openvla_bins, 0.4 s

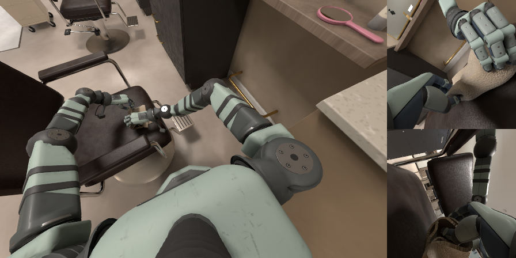R -322 -25 666, -74 24 62, -63 5 -77, 10, tips 13 29 104, 17 52 105, 3 51 105, -10 50 102. L -352 -115 719, 9 37 93, -85 51 -12, 3, tips 14 -34 103, 19 -50 106, 3 -49 105, -10 -43 102. Camera 633, 0 -43 -90

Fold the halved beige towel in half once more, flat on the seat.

129 130 127 128 128 128 45 128 125 128 128 129 128 128 130 128 128 130 127 128 128 128 128 128 128 0 128 128 128 128 128 128 128 128 128 128 128 128
